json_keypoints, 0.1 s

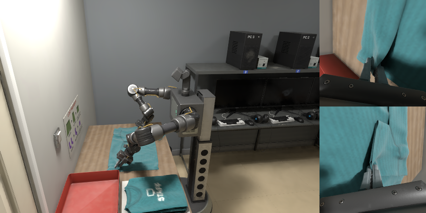R 436 -219 35, 59 0 -81, 81 1 59, 3. L 585 240 29, 62 1 -79, -79 -1 -62, 11. Base. Camera 480 1498 1025, -14 -91 -39, -99 14 2
{"right": {"points": [364.4, -219.2, 132.1, 426.4, -218.8, 28.8, 444.6, -218.7, 42.2]}, "left": {"points": [511.6, 238.6, 123.7, 573.4, 239.6, 19.7, 597.6, 239.8, 38.6]}, "base": [0.0, 0.0, 0.000]}

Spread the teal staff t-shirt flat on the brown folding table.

{"right": {"points": [364.2, -218.7, 130.0, 418.5, -218.3, 21.1, 452.0, -218.1, 45.7]}, "left": {"points": [510.7, 238.2, 125.4, 568.4, 239.0, 18.1, 601.2, 239.4, 43.8]}, "base": [0.1, 0.0, 0.000]}
